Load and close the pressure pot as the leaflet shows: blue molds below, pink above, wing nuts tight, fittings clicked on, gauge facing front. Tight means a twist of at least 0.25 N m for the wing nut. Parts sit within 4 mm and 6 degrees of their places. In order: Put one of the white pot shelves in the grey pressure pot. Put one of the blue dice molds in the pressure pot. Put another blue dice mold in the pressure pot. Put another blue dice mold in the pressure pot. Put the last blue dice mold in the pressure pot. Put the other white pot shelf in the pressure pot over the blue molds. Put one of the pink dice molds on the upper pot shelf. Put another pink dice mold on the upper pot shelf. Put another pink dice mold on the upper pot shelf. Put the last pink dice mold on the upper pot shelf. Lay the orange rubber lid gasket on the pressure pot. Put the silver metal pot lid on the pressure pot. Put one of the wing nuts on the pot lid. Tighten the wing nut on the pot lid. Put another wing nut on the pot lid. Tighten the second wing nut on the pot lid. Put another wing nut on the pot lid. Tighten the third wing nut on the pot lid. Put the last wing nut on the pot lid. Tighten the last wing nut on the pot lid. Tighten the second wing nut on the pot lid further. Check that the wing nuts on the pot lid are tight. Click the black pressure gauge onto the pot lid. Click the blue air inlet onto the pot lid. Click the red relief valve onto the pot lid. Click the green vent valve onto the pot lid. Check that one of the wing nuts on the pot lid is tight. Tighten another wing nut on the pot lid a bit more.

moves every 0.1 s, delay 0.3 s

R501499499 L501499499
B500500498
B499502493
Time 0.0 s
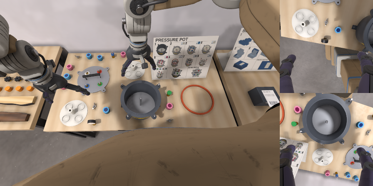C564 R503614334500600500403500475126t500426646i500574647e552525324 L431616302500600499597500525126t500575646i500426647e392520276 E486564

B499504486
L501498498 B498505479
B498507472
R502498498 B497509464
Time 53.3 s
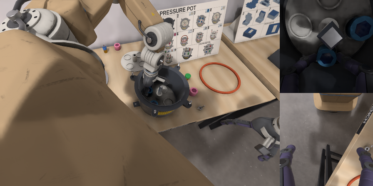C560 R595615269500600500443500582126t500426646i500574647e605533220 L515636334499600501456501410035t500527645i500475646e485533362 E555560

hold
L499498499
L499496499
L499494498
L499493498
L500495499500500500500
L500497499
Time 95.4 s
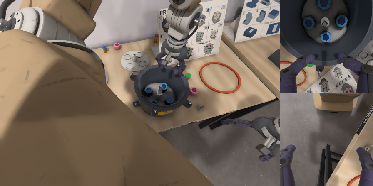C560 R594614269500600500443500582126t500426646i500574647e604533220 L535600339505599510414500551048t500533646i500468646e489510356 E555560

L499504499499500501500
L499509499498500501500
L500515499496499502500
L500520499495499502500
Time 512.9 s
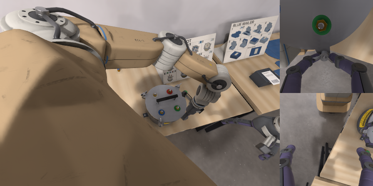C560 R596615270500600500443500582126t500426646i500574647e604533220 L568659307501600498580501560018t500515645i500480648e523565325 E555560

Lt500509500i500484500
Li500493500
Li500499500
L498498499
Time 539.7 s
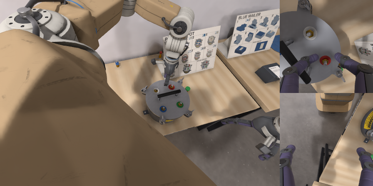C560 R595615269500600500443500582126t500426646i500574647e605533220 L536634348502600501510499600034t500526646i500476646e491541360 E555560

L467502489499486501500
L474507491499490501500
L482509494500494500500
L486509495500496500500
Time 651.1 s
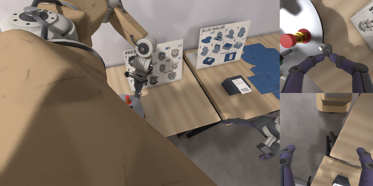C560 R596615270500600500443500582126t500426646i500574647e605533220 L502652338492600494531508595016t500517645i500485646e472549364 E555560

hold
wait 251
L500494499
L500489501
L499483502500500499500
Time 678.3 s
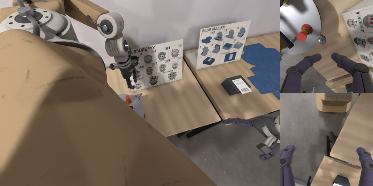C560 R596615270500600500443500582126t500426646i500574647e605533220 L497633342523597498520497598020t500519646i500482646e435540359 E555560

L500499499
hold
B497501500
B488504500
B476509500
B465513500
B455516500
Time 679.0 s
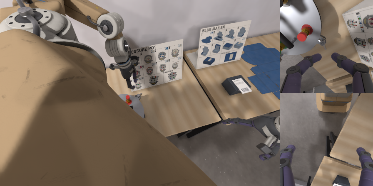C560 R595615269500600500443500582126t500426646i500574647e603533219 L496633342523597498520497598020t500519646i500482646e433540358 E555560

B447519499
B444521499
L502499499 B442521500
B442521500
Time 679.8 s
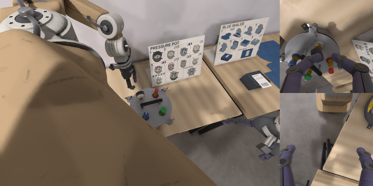C560 R596615270500600500443500582126t500426646i500574647e606533220 L497633342523597498520497598020t500519646i500482646e436540359 E555560

hold
hold
hold
hold
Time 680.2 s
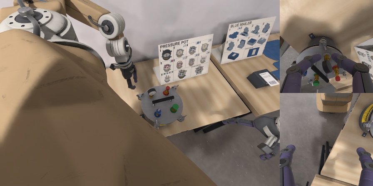C560 R597615270500600500443500582126t500426646i500574647e607533220 L498633342523597499520497598020t500519646i500482646e438540360 E555560

hold
hold
hold
hold
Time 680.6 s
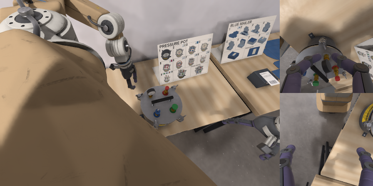C560 R596615270500600500443500582126t500426646i500574647e605533220 L496633342523597498520497598020t500519646i500482646e434540358 E555560

hold
L501503498
L502508496
L504513495
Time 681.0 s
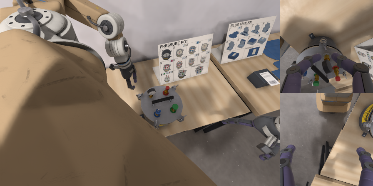C560 R596615270500600500443500582126t500426646i500574647e605533220 L497633342523597498520497598020t500519646i500482646e435540359 E555560

L506517495
L507520495
L508522496
L508521496
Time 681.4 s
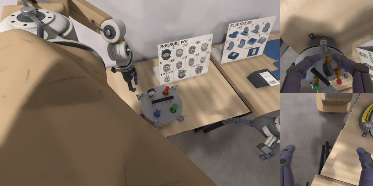C560 R596615270500600500443500582126t500426646i500574647e605533220 L499639341523597498520497598020t500519646i500482646e440542360 E555560

L507519496
L505514496
L503509497
L501504497
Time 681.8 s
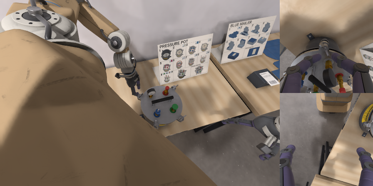C560 R596615270500600500443500582126t500426646i500574647e605533220 L502648339523597498520497598020t500519646i500482646e445546362 E555560

hold
hold
L500499499
hold
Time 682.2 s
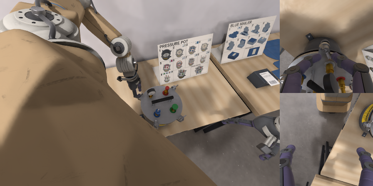C560 R596615270500600500443500582126t500426646i500574647e605533220 L503652339523597498520497598020t500519646i500482646e449549362 E555560

L500500499
L500501498
L500504498501502500500
L500506498501503500500
L500506498501506500500
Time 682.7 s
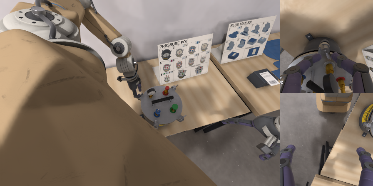C560 R596615270500600500443500582126t500426646i500574647e605533220 L503652339523597498520497598020t500519646i500482646e449549362 E555560

L500505498503511500500
L499503498504517499500
L499500498505521499500
L500498499506524499500e505497502
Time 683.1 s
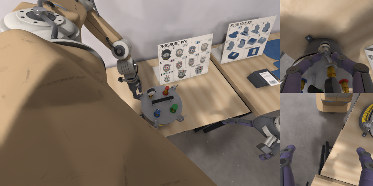C560 R596615270500600500443500582126t500426646i500574647e605533220 L503655339523597498530495595020t500519646i500482646e451551362 E555560

L501498499506525500500e506497502
L501498499505523500500e504499501
L500499499505521500500e503499501
R499499498 L499499499504517500500e502499500
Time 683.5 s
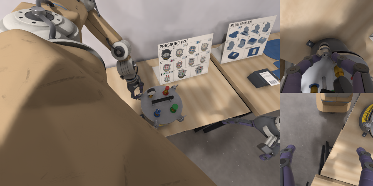C560 R596615269500600500443500582126t500426646i500574647e605533220 L503655339523597498560487579020t500519646i500482647e452550363 E555560

L499499499504513500500i500502500e502499500
L499499499503509499500e502500500
L499499499t500498499i500504499
L499499499501503500500i500504499
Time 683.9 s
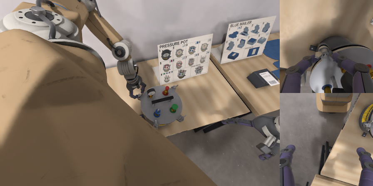C560 R596615270500600500443500582126t500426646i500574647e605534220 L503656339523597498577483562024t500520647i500479647e452551363 E555560

Lt500497499
Li500505499
L500499499501504500500t500496499
L499500499501507500500
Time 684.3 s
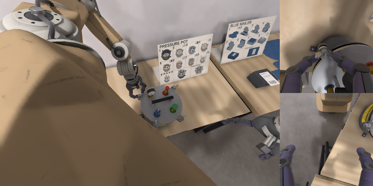C560 R596615270500600500443500582126t500426646i500574647e605533220 L503656339523597498579482558024t500521646i500480647e452550363 E555560

L499500499502508500500i500506499e499503499
L499501499503508500500t500495498e498505499
L499501499502508500500i500507498
Lt500494498
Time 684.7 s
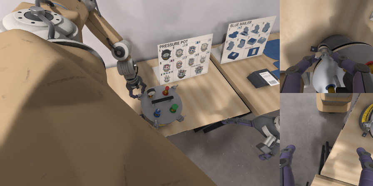C560 R596615270500600500443500582126t500426646i500574647e605533220 L503656339523597498582482555024t500521647i500480647e452550363 E555560

Lt500496499i500505499
Lt500494498i500508497
Lt500491497i500513496
L499500499502504500500t500488496i500518494
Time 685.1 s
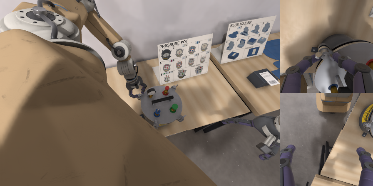C560 R596615270500600500443500582126t500426646i500574647e605533220 L503656339523597498584481551024t500521646i500481647e451551363 E555560

L499500500502507500500t500486495i500520493
L499500500502509500500i500520492
L499500500503509500500i500519493
L499500499503508500500
hold
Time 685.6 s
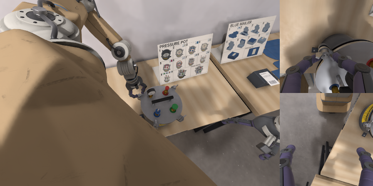C560 R596615270500600500443500582126t500426646i500574647e605533220 L503656339523597497586481547023t500520646i500481646e451551363 E555560

hold
L499499500501506500500
L499499499502508500500
L499500499503509500500
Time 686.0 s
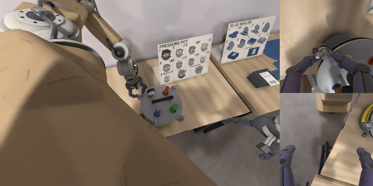C560 R596615270500600500443500582126t500426646i500574647e605533220 L503656339523597498588480544023t500521646i500481646e451551363 E555560

L499500499503509500500
hold
hold
L499499499502507499500
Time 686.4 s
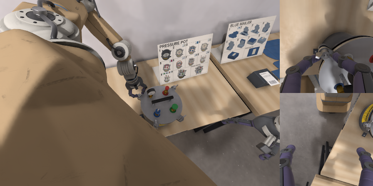C560 R596615270500600500443500582126t500426646i500574647e605533220 L503656339523597498591480537023t500521646i500481646e451551363 E555560

L499499499502509499500
L499499499502510500500
L499499499503510500500
hold
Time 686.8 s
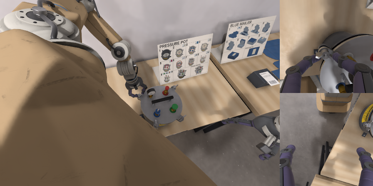C560 R596615270500600500443500582126t500426646i500574647e605533220 L503656338523597498592479534023t500521646i500481646e451551363 E555560

hold
L500499499502507500500
L500499499502509500500
L500500499503510499500
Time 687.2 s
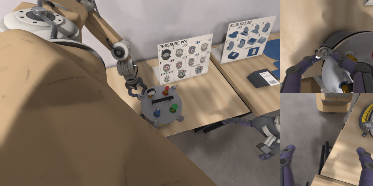C560 R596615270500600500443500582126t500426646i500574647e605533220 L503656338523597498593479528023t500521646i500482646e451551363 E555560

L500500499503510499500
hold
hold
L500500499502507500500
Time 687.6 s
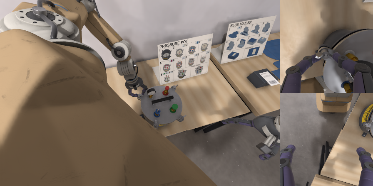C560 R596615270500600500443500582126t500426646i500574647e605533220 L503656338523597498595478521023t500521646i500482646e451551363 E555560

L500500499502510500500
L500500500503511499500
L500500499503510499500
hold
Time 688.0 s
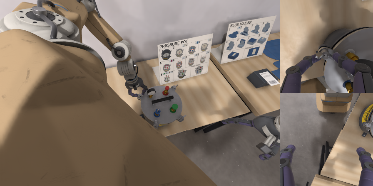C560 R596615270500600500443500582126t500426646i500574647e605533220 L503656338522597498596478518023t500521646i500481646e452551363 E555560

hold
L500500499502507500500
L499500499502508500500
L499500499502509499500
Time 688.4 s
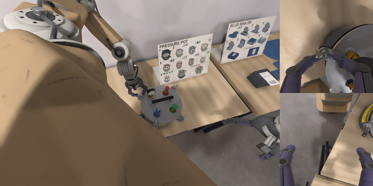C560 R596615270500600500443500582126t500426646i500574647e605533220 L503656339523597498597478512023t500521646i500481646e451550363 E555560

L499500499502509499500
hold
hold
L500500499502507500500
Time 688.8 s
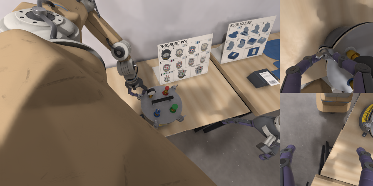C560 R596615270500600500443500582126t500426646i500574647e605533220 L503656339523597497597477508023t500521646i500482646e451550363 E555560

L500500499503508500500
L500500499503508500500
L500500500502508499500
L500500500502508499500
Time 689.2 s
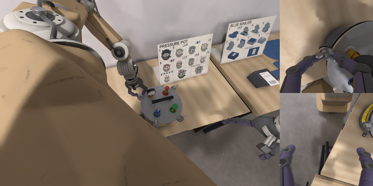C560 R596615270500600500443500582126t500426646i500574647e605533220 L503656339522597497597478505023t500521646i500482646e451550363 E555560

hold
hold
L500500499502506500500
L500500499502508500500
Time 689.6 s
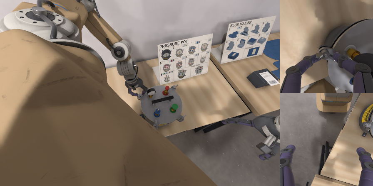C560 R596615270500600500443500582126t500426646i500574647e605533220 L503656339523597498597477501023t500521646i500482646e451550363 E555560

L500500499502509500500
L500500499502509499500
hold
hold
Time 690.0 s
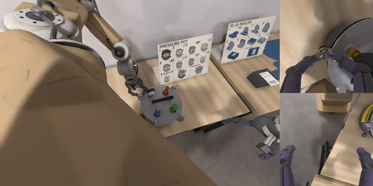C560 R596615270500600500443500582126t500426646i500574647e605533220 L503656339522597497597478499023t500521646i500482646e452550363 E555560

L500500499503507500500i500520492
L500500499503509500500
L501500500502509500500
L501500500502509499500
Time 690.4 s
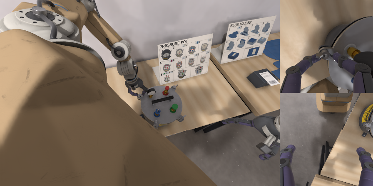C560 R596615270500600500443500582126t500426646i500574647e605533220 L503656339523597497597477497023t500522646i500482646e451550363 E555560

Lt500484494
Li500521492
L501500499502506500500t500483494
hold
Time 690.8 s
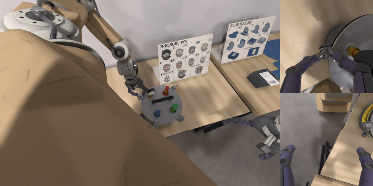C560 R596615270500600500443500582126t500426646i500574647e605533220 L503656339523597497597477492023t500522646i500482646e452550363 E555560

hold
L500499500502507499500
L500499500503509499500
L500500500503510500500
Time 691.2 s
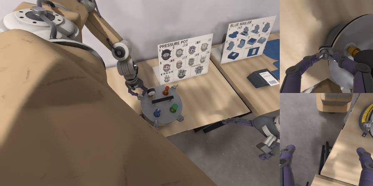C560 R596615270500600500443500582126t500426646i500574647e605533220 L503656339522597497597478492023t500521646i500482646e452550363 E555560

L500500500502509500500
L500500500502508499500
hold
hold
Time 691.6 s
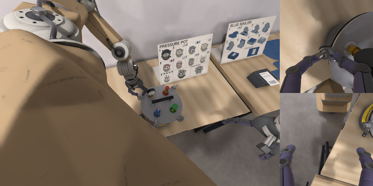C560 R596615270500600500443500582126t500426646i500574647e605533220 L503656339522597497597478487023t500522646i500482646e452550363 E555560

L500500500502507500500
L500500500503509500500
L500500500503510500500
L500500500503509499500
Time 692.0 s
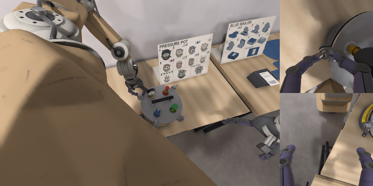C560 R596615270500600500443500582126t500426646i500574647e605533220 L503656339523597497596477486023t500522646i500482646e451550363 E555560

hold
L500500500502507500500
hold
hold
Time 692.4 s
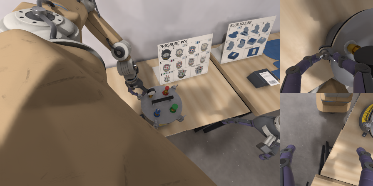C560 R596615270500600500443500582126t500426646i500574647e605533220 L503656339523597498596477482023t500522646i500482646e451550363 E555560

L500500500502508499500
L500500500503509499500
L500500500503510500500
L500500499503510500500
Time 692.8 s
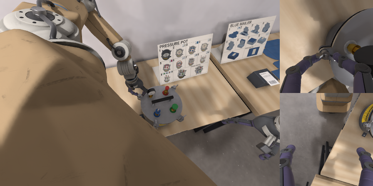C560 R596615270500600500443500582126t500426646i500574647e605533220 L503656339522597497596477481023t500522646i500482646e451550363 E555560

hold
hold
L500500500502508499500
L501500500503510499500
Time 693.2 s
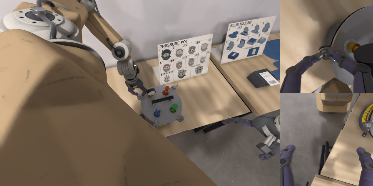C560 R596615270500600500443500582126t500426646i500574647e605533220 L503656339522597498595478477023t500522646i500482646e452550363 E555560

L501499500503510500500
L500499500503510500500
hold
hold
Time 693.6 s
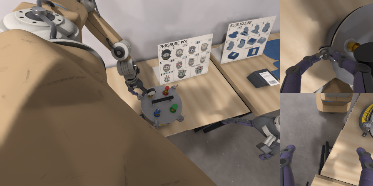C560 R596615270500600500443500582126t500426646i500574647e605533220 L503656339522597497594478473024t500522646i500482646e452550363 E555560

L500500500502508499500
L500500500503510499500
L500500499503510499500t500484494i500520492
L500500499503510500500
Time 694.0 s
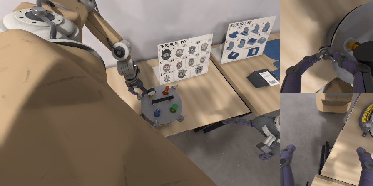C560 R596615270500600500443500582126t500426646i500574647e605533220 L503656339522597497593478472024t500522646i500482646e452550363 E555560

hold
hold
L500499499503509499500t500483494i500522492
L501499499503510499500
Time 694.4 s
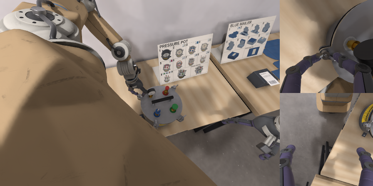C560 R596615270500600500443500582126t500426646i500574647e605533220 L503656339522597497592478467024t500522646i500482646e452550363 E555560

L501499500503511500500
L501499500503511500500
hold
Li500521492
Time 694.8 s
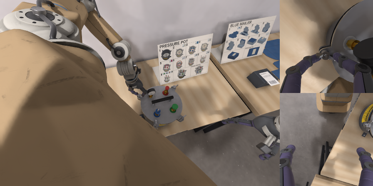C560 R596615270500600500443500582126t500426646i500574647e605533220 L503656339522598497591479464024t500522646i500482646e452550363 E555560

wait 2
L500500500503509499500
L500500500503510499500
L500500500503511499500
L500500500503511500500
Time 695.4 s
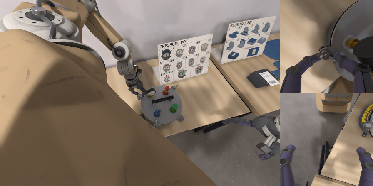C560 R596615270500600500443500582126t500426646i500574647e605533220 L503656339522598497590479462024t500522646i500481646e452550363 E555560

hold
hold
L500500500503509499500
L500500500503511499500
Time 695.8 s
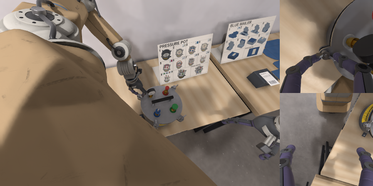C560 R596615270500600500443500582126t500426646i500574647e605533220 L503656339522598497588479458024t500522646i500481646e452550363 E555560

L501500500503511499500
L501500499503511500500
hold
hold
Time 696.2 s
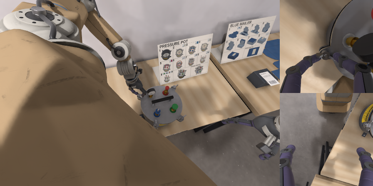C560 R596615270500600500443500582126t500426646i500574647e605533220 L503656339522597497587479456024t500522647i500481646e452550363 E555560

L500500500503510499500
L501500500503511499500
L501500499504511499500
L501500499504512499500
